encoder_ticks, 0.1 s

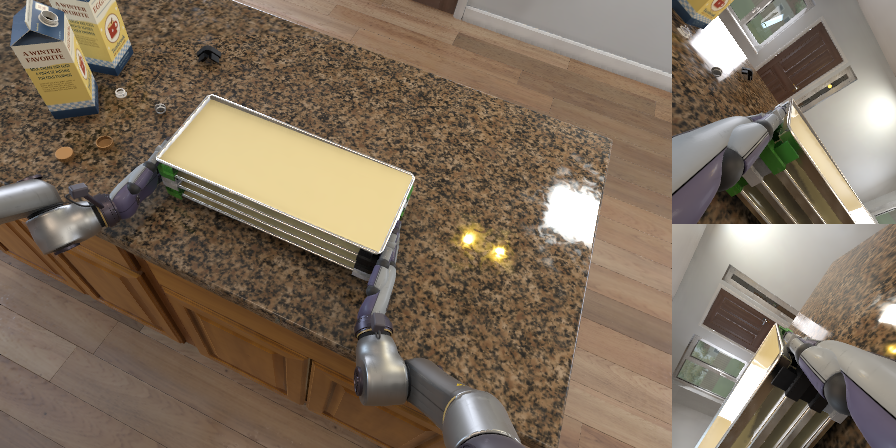R joints 9 37 118 146 57 -88, 610 -95 996, 51 86 1, 85 -50 -16, 33, tips 59 115 82, 34 160 105, 5 170 111, -23 163 102. L joints 23 37 91 101 52 -48, 634 231 996, 34 -94 -1, -93 -34 14, 34, tips 62 -114 82, 34 -160 105, 5 -170 111, -22 -162 104. Camera 188 -155 1743, 52 11 -85, 32 -94 8
2145,2472,3395,3711,2693,1049,33,59,115,82,34,160,105,5,170,111,-23,163,102,2308,2471,3089,3197,2636,1499,34,62,-114,82,34,-160,105,5,-170,111,-22,-162,104

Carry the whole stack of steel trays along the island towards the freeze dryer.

2137,2480,3355,3635,2714,1048,30,57,114,83,33,160,105,4,161,120,-18,131,130,2289,2488,3055,3172,2698,1480,19,61,-114,83,33,-159,104,4,-161,121,-18,-131,130
